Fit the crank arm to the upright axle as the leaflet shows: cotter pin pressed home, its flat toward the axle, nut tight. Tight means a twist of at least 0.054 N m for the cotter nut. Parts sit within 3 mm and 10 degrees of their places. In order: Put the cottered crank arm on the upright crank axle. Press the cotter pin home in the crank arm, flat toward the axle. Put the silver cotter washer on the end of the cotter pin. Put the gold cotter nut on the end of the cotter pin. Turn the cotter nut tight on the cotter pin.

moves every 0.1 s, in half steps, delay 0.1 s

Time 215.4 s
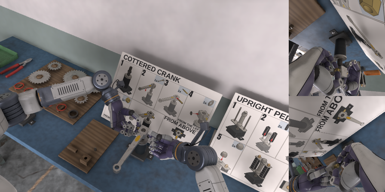C544 R521664370412499547517592534008t517531606i518564608m507544574r490540565l479539559e578658260 L515663373586501449522409535001t517465607i519442609m506457575r490460566l478461559e405648371

Lt501492495i501508494m500500497r500500497l501500499
Lt502486491i503513490l501500497
Lt502485491i503514490m500500497r500500497
Lt502484491i503516490m500500497r500500497l501500497
L501500502502498499500i503516490m500500497r500500497
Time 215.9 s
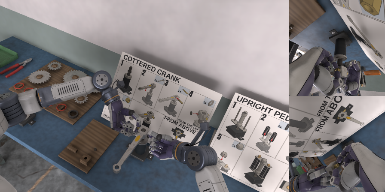C544 R521664370412499547517592534008t517531606i518564608m507544574r490540565l479539559e578658260 L515663373586501449522409535000t518464606i519443608m506457571r490460563l479461556e405648371

L501502502510498494500m500500497r500500497l500500498
L501502502521500487500m500500497r500500497l500500498
L501502502526502485500
L501502502525500486500m500500497r500499497l500499498
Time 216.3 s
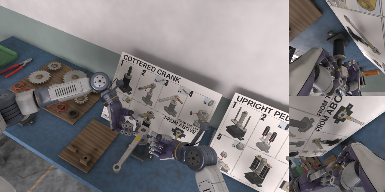C544 R521664370412499547517592534008t517531606i518564608m507544574r490540565l479539559e578658260 L515663373586501450517405526000t518464606i518443608m507457567r490460559l479461554e403648371

L501502502515500490500
Lt501488493i503512492
Lt500496498i501505498m500500501r500501501l500501501
Lt500501500i500499500m500500502
